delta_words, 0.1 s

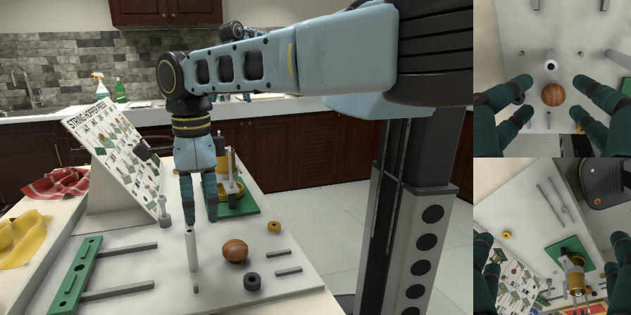R -31 127 973, -8 97 -25, 95 0 -31, 112, tips 18 -66 131, 19 66 131, -19 66 131, -19 -66 131. L -73 239 416, 0 100 0, -21 0 98, 39, tips 18 28 131, 19 -27 131, -19 -28 131, -19 27 130. Base. Camera 377, -1 34 94, 100 4 0

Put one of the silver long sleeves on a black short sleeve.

R away 1 tipaway 0t500500500i500500500m500500500r500500500 L right 1 down 4 open 3t500501501i500498500m500498500r500502500 B500500500
